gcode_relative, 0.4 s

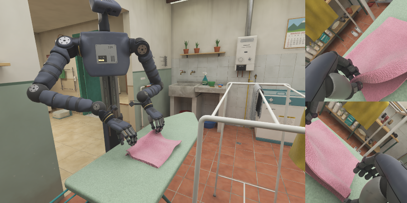R 448 62 953, 14 19 -97, 59 77 24, 56, tips 15 11 124, 21 82 125, 4 83 126, -13 83 121, -27 85 109. L 338 233 944, 6 4 -100, -88 -47 -7, 3, tips 15 -44 124, 21 -63 125, 4 -62 125, -13 -58 121, -28 -59 110. Camera 1171 -4 1323, -94 26 -23, 27 96 -3

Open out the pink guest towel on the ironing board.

T1 G91 G1 X0.3 Y-1.3 Z1.0 A0.5 B-0.5 C0.0 S56.3
T2 G91 G1 X-0.2 Y-0.4 Z2.6 A0.0 B0.0 C0.0 S0.1
